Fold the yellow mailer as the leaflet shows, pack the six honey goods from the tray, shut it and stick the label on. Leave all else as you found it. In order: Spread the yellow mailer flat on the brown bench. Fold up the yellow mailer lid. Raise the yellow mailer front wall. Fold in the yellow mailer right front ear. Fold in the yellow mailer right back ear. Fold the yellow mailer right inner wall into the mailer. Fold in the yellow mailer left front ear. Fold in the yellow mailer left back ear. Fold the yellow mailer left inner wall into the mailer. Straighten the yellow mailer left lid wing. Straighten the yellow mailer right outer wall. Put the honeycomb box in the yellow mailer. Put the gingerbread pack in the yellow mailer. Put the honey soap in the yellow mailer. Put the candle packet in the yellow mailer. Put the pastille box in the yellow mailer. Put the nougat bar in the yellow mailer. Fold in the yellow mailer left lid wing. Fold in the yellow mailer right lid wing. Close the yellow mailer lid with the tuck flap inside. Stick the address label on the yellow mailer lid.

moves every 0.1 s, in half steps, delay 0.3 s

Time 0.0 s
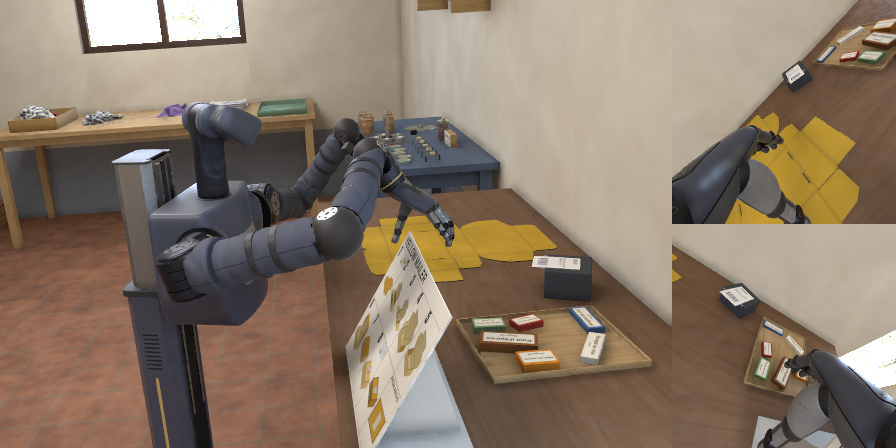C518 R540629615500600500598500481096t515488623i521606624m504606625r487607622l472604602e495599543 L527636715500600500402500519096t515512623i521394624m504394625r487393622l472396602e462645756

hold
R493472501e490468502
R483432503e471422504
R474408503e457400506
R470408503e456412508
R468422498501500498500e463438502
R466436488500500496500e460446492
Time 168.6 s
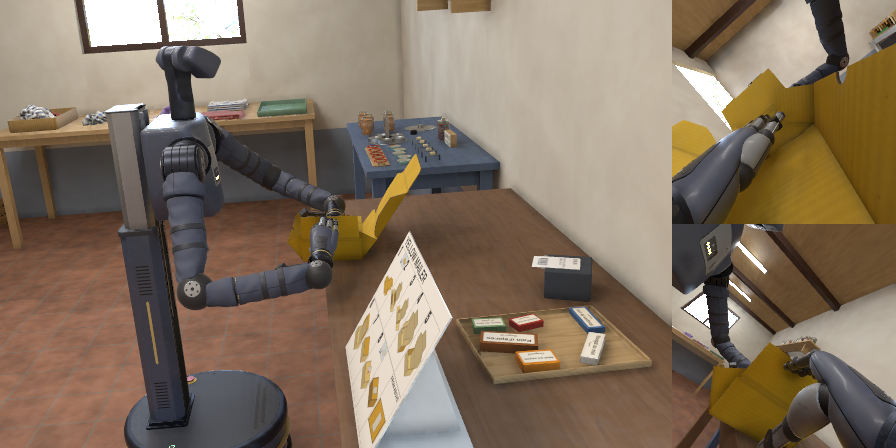C518 R480662714507544589503410544096t515488623i521601626m504606625r487607622l472605602e402669652 L484687752499582442502558582029t556396575i526357597m505347601r482355598l460377585e432648853

R499494530 Lm500500501
R499496530496500500500m500502500e504504511
R499498533493500501500e506504510
R499500533491500500500m501502500
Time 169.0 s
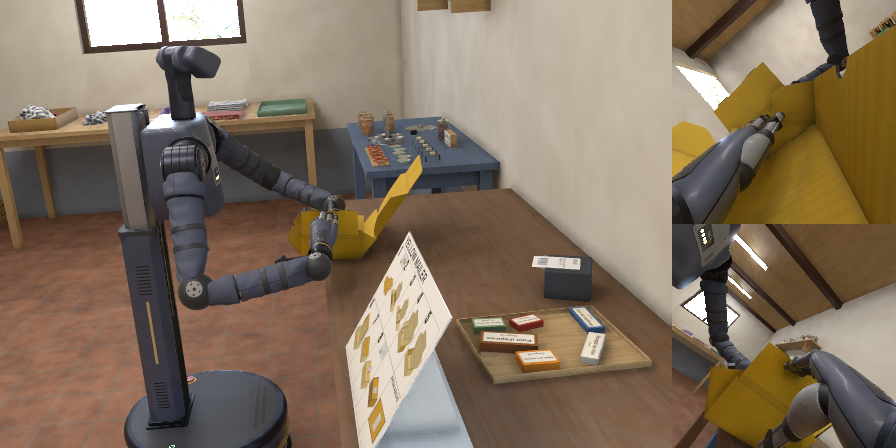C518 R480660722508546588504411546096t515488623i521601626m504605625r487607622l472605602e402670653 L484687753499582442501558582029t556396575i526357597m504346602r482355598l460377585e432648853

R500500531489500499500 Lm500500499
R501506530488498501500 Lm499500500
R501512525488498501500m500502500
R501510516493498501500m500502500
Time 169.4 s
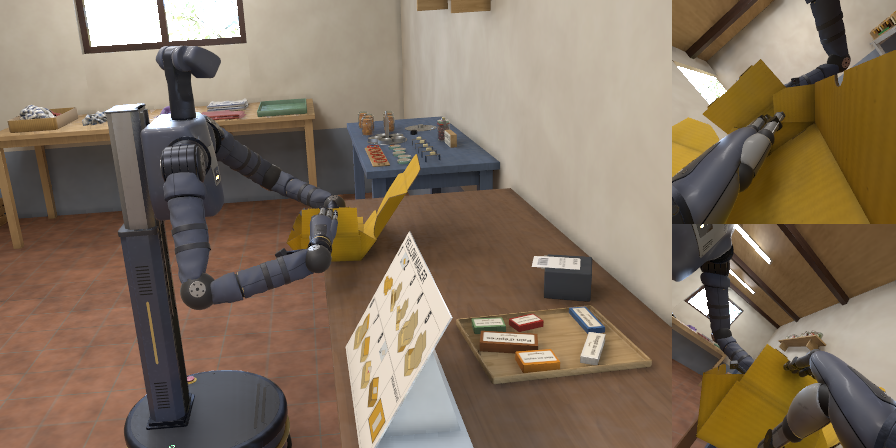C518 R480661728508551585504414551096t515488623i521601626m504606625r487607622l472605602e404670654 L484687753499581442501558581029t556396575i526357597m505347602r482355598l460377585e432648853

Lm499499499
Rm500501500 Lm499499498
Ri501505498
R499500502t500504501i501499500m500496500r500496500l500497502 Lm500498498
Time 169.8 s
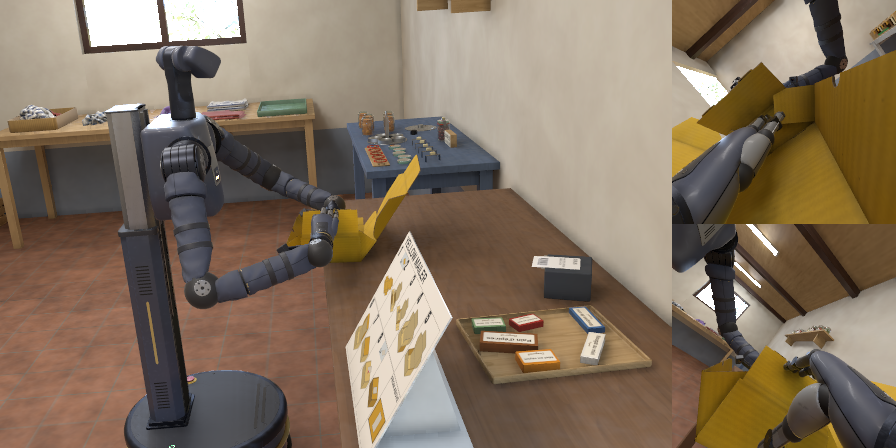C518 R480662731506556583504417555096t515488623i520602625m504607625r487607622l472605602e406669654 L484687753499581442502558581029t556396575i526357597m504347603r482355598l460377585e432648853

R502500510t500510501i501498500m500489500r500490500l501492504
R503502517498498499500t500508501i500498500r500495500
R503504517t500505500m500494500r500495500l500498501 Lm500501500
R503504517m500497500r500497500l499500500 Lm500502501
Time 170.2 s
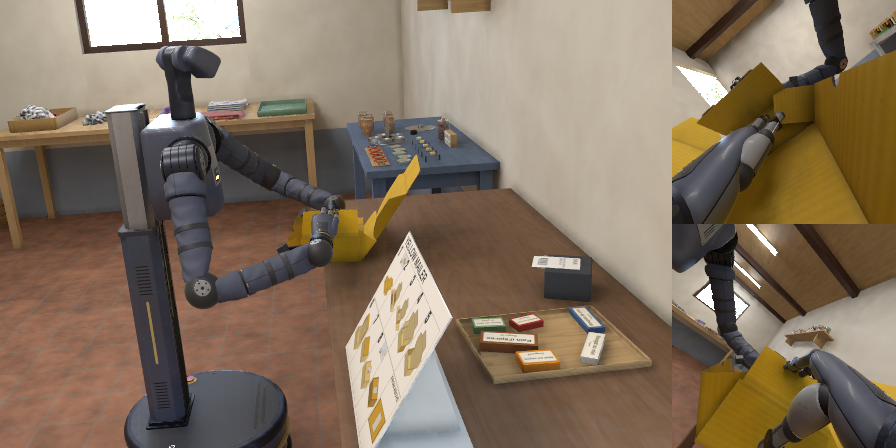C518 R480662732506555583504417555094t515492624i521599626m504604625r487602622l472601604e406670654 L484687753499581442502558581029t556396575i526357597m504347603r482355598l460377585e432648853

R502502514497498501500i500503498m500498500r500497500l500499500 Lm500500499
R502504510t500504501i500507498l500499501 L501502503m499498497
R501508507497500501500t501514501i500501499m500496500 L507502528
R501512507496500500500t501524501i500495501m500494500 L513498555
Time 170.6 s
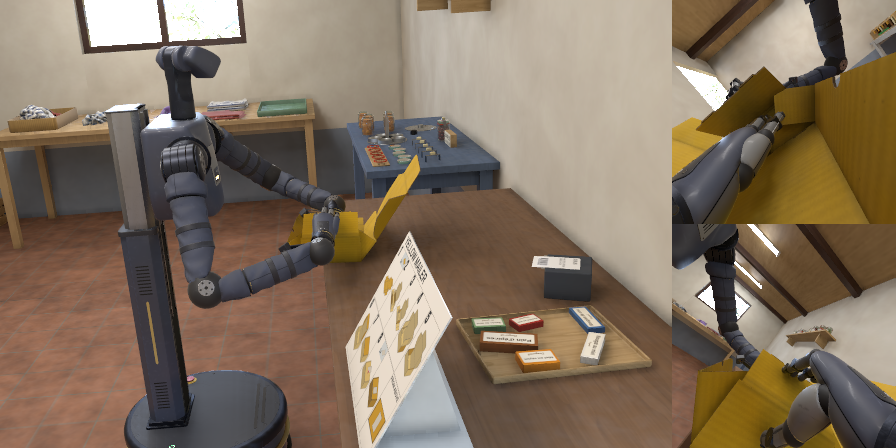C518 R481663735505556583503417556084t515497624i521595627m504597625r487597622l472598606e408670656 L484687753499581442502558581029t556396575i526357597m504348603r482355598l460377585e432648853

R500514504494500499500t501527499i500491502m500492500 L514496571504502500500m500499500e492476530
R499514502493500501500t501514499i500493500m500495500 L512492572506502501500m501501501
R500514500493500501500t500498500i500495498m500500501 L505484571509504500500m501501502
R500514500493500501500t499481500i500498497m500499500r500493500l500494503 L496476567513504500500
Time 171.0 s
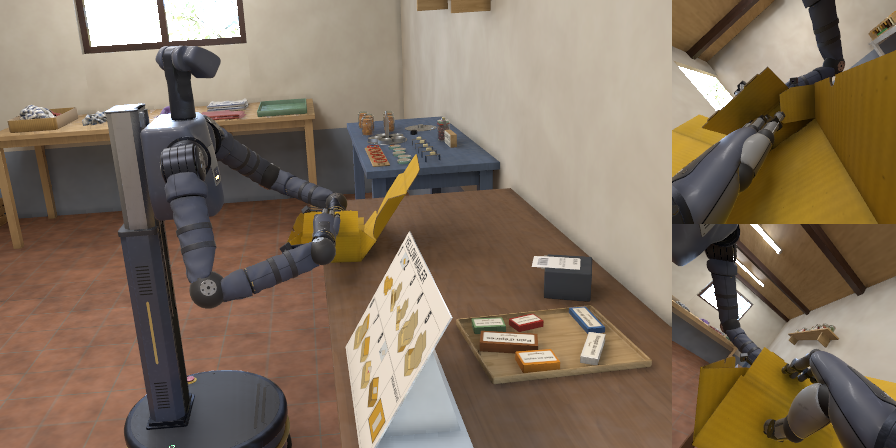C518 R481665736505558581503419558058t516518625i521592628m504591625r487597622l472597606e409670656 L486687763498582443502557582030t556396575i526357597m504345600r482355598l460377585e430646857

Rt499475500i500507497m500506500r500500499l501500500 L489468555518504500500
Ri501510498r500501500l500501500 L484460541520504501500
R500502500498500499500m499504500r500504500 L480448532522502500500
Ri500502500 L474438525525500499500e495436538
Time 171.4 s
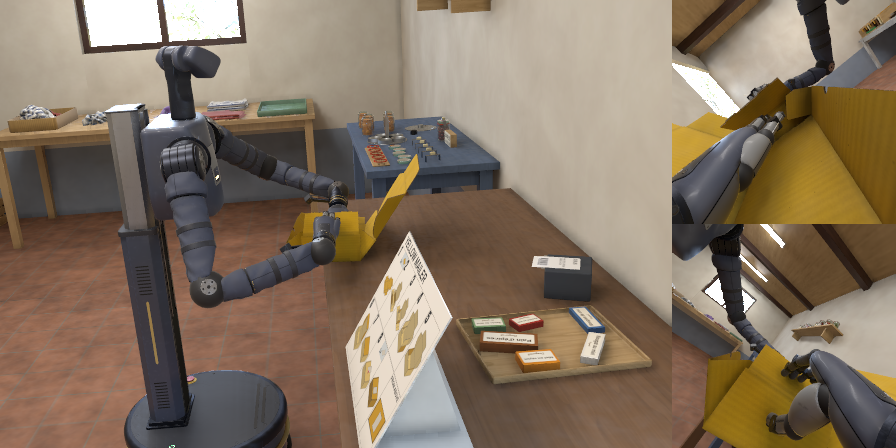C518 R481667736504561579504421561069t515508625i521590625m504594625r487593622l472594607e409669655 L486682777497587451504549587030t556396575i526357597m505346602r482355598l460377585e428638865

Ri500499501 L469434518525500499500e495436533
L467434513525500499500e496442527
R502502501m500498501 L462440504525500494500
Rm500497501 L458446495523498489500
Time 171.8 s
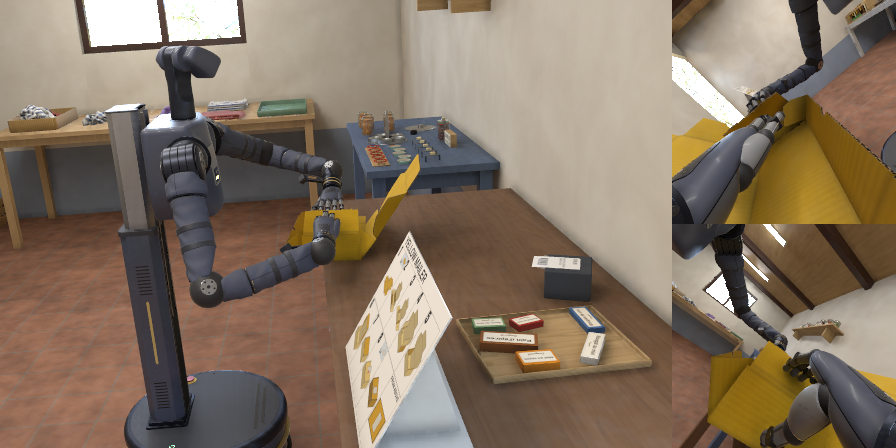C518 R480667736505562579503421561085t515498625i521597625m504599625r487596622l472596607e409669655 L480670783498594467505533594029t556396575i526357597m505346602r482355598l460377585e426626873

L452450485522498486500
Rm500496500 L452456479520498485500
Rm500495500 L469474485513498491500
hold
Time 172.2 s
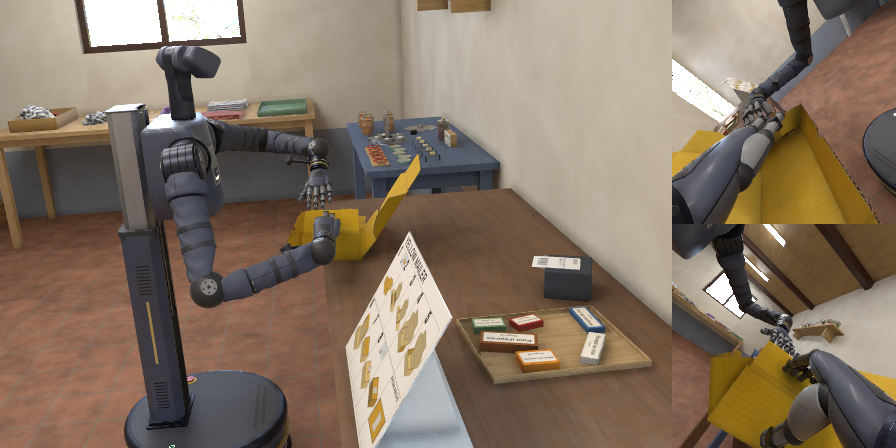C518 R481667736505561579503421561085t515498625i521596625m504599625r487596622l472596607e409669655 L471658783506599485506515599029t556396575i526357597m505346602r482355598l460377585e425616877

Rm501495500 L500500500
hold
hold
Lt510508504i499504506m500503503
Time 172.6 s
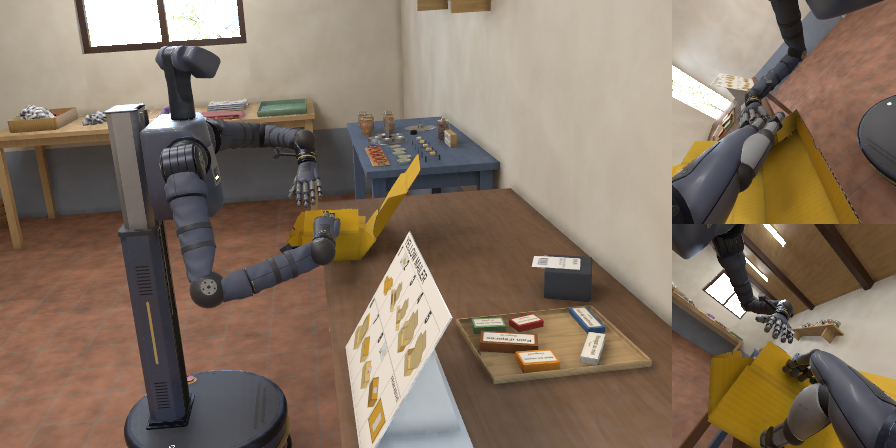C518 R481667736505561579503421561084t515498625i521596625m504597625r487596622l472596607e409669655 L468655782510599491505509599029t556396575i526357597m505346602r482355598l460377585e426614877

Rm500496501 Lt523532520i498515515m500511510r501505506l500501501
Lt515562538i496524521m499527519r503516514l503504505
Lt481585545i496531521m499538519r504521517l507510511
Lt446584532m499529512r503524515l509513512
Lt450557513i498514507m500517505r502516509l508514511
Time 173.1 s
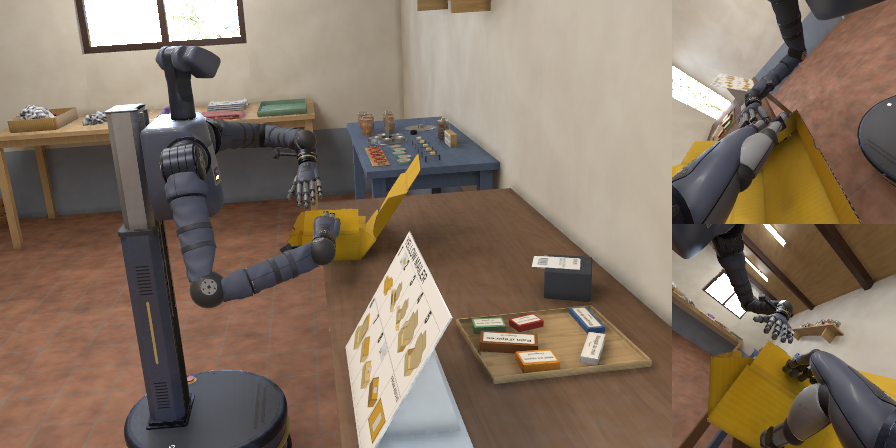C518 R481667736505561579503421561083t515498625i521596625m504596625r487596622l472596607e409669655 L468655782510599490506509599038t572413585i525366607m505354609r483358601l461378586e426614877

Lt466530500m500510501r501515506
Lt486513497r501510504l502503502
L498500499498500499500t491498499i500504501m500508500r501511502l501502501
L483504494487494498500t496488500i500511501m500513500r500515501l501507503
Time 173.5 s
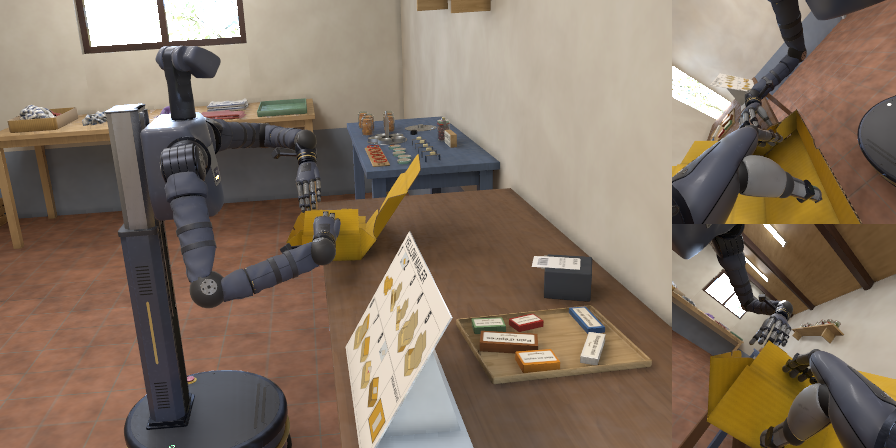C518 R481667736505561579503421561083t515498625i521596625m504596626r487596622l472596607e409669655 L468655782510599490506509599096t527504625i521393624m504388625r487384619l471395601e426614877

L467510491475488497500t498486500i500511500m500512500r500512500l500511505
Rm499496500 L461512492469486496500t499488500i500508499m500512500r500511500l500512504
L464510491466486497500t499487500i500508499m500512500r500511500l500513501
L471510491468486498500t500488500i500512500m500512500r500512500l500509500
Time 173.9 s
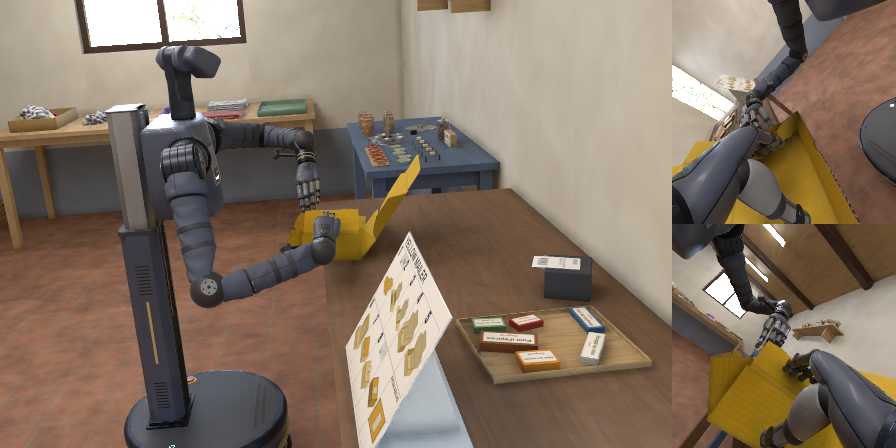C518 R481667736505561579503421561083t515498625i521596625m504596626r487596622l472596607e409669655 L465655780511598485503515599084t516502624i521404627m504402625r488401622l473405607e420615880

Rm500497500 L478510490469484500500t500495500i500513500m500512500r500512500
L486510491471482508500t500497500i500505500m500505500r500505500
Rm500498500 L492510494475480515500t500501500m501500500r500505500
L495508493476480517500t501489499i500505500m500502500
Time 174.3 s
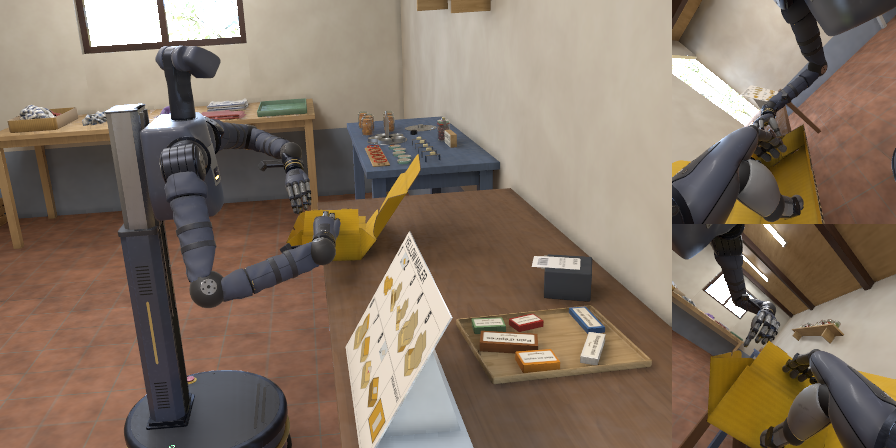C518 R481667736505561579503421561083t515498625i521596625m504595625r487596622l472596607e409669655 L458657778516592463493538592055t515487624i521416625m504416625r488415622l473420610e407616884

L495506493478480518500t500498500i500503500
L495506496478478518500t501489499i500507500m500504500
L494506495478480518500t499503500i500499500m500501500
Rm500498500 L495506493478480518500
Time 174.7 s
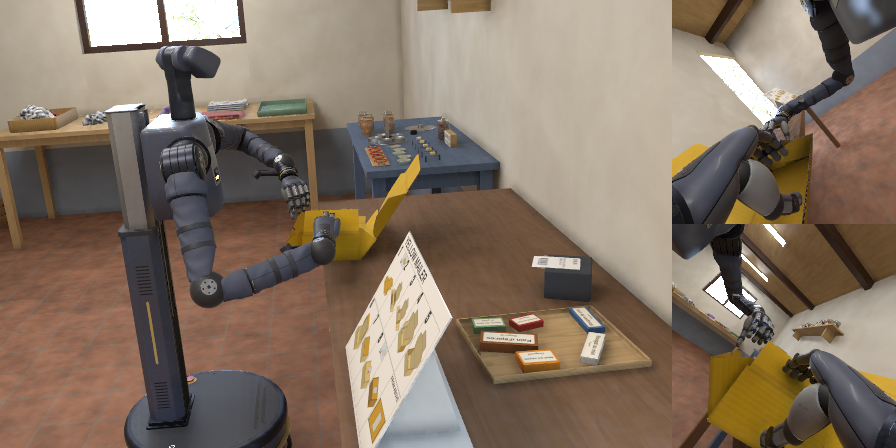C518 R481667736505561579503421561083t515498625i521596625m504595625r487596622l472596607e409669655 L456659775513585448475553581046t515482624i521422625m504420625r488421622l473420609e402617885

L496506494478480518500
Rm501499500 L495506496476480517500
L495506496476478517500
L495506496478478518500
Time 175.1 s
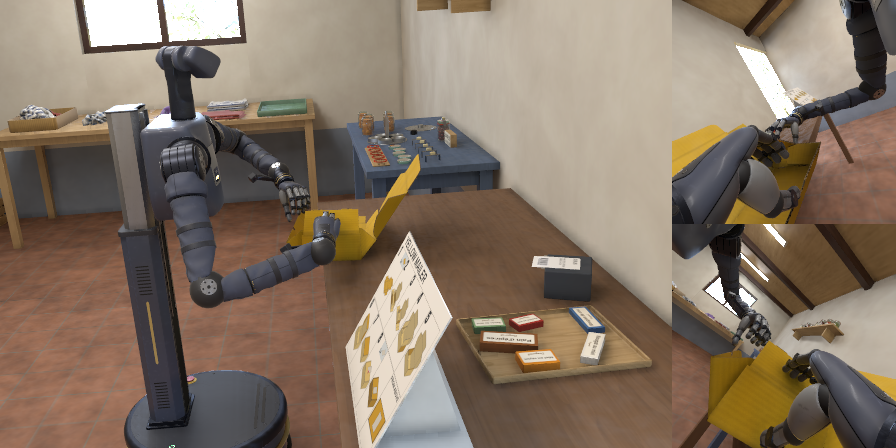C518 R481667736505561579503421561083t515498625i521596625m504595625r487596622l472596607e409669655 L455660774511577437455561566044t515482624i521423625m504423625r488422622l473420609e397621884

Rm500499501 L495508493478480518500
L495508493477480520500
L496508494477480520500e441556469
L496508494478480518500e438556463
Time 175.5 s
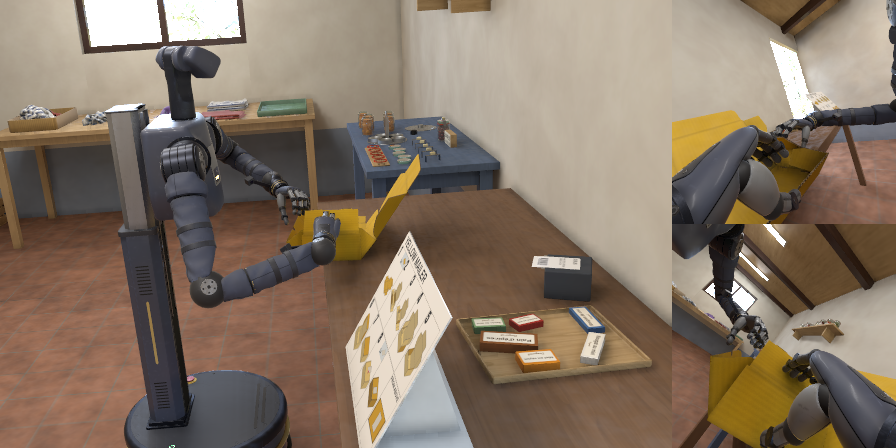C518 R481667736505562579503421561083t515498625i521596625m504596625r487596622l472596607e409669655 L454660772512566426438563547046t515484624i521422625m504423625r488422622l473420609e387631881

L496510494478478518500e440552460
L495512491478478518500e441546456
L495514491480480515500e446542456
L501518489493480505500
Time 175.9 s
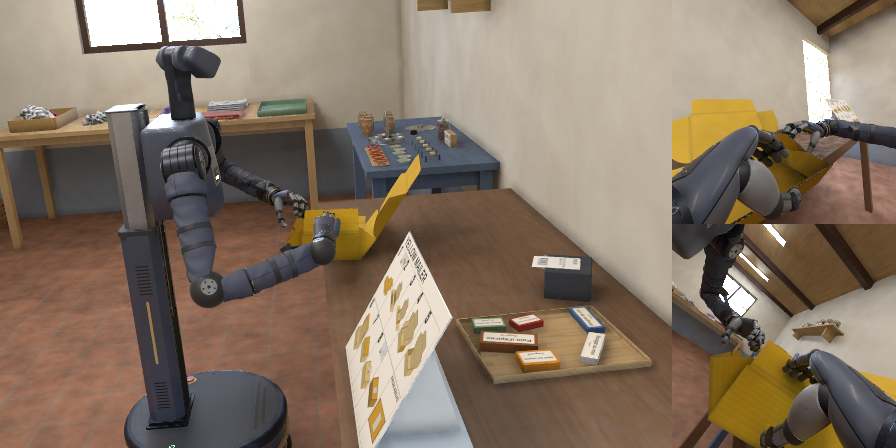C518 R481667736505562579503421561083t515498625i521596625m504596626r487596622l472596607e409669655 L454662771515555418424559526046t515484624i521422625m504423625r488422622l473420609e374643874

Rm500498500 L507528486509480495500
L514538480520482490500
L519546480524482487500
L512530488516488490500
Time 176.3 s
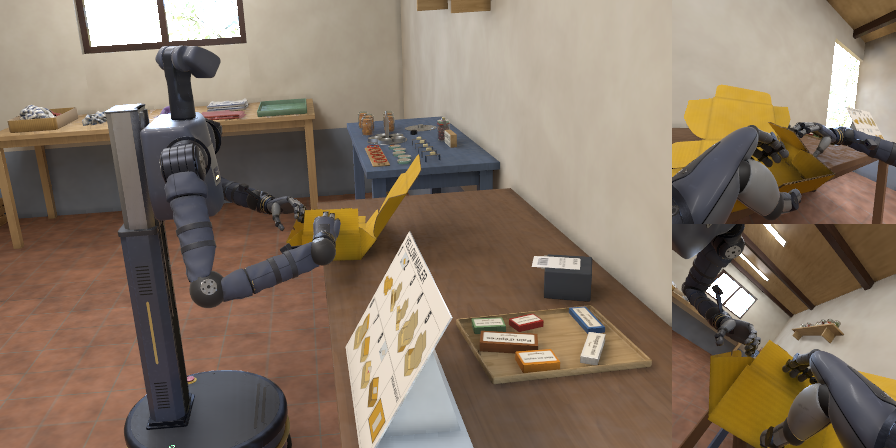C518 R481667736505561579503421561084t515498625i521596625m504596626r487596622l472596607e409669655 L454665768525548416417555508046t515484624i521422625m504423625r488422622l473420609e366651866

L503510495
L500502500
hold
hold
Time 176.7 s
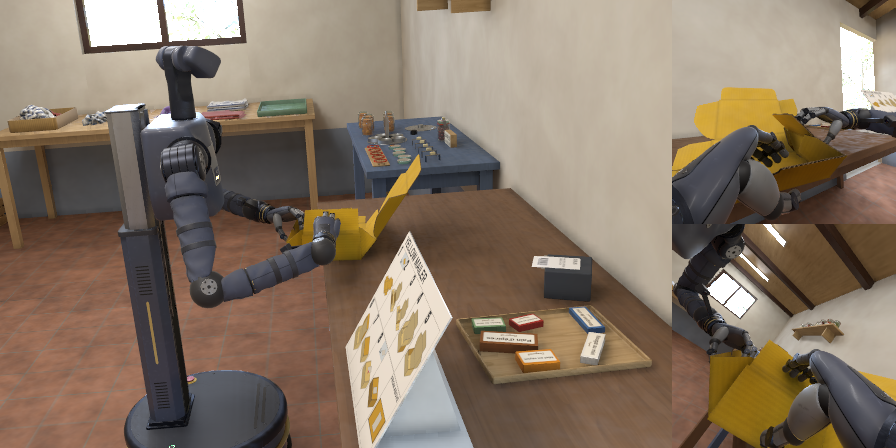C518 R481667736505562579503421561084t515498625i521596625m504596625r487596622l472596607e409669655 L457673765537556426420560506046t515484624i521422625m504423625r488422622l473420609e366656861

hold
Rm499497500 Lt500496500i500505500m500505500r500505500l500505500
hold
Lt500496500i500505500m500505500r500505500l500505500
Rm500498500 Lt500497500i500505500m500505500r500505500l500505500
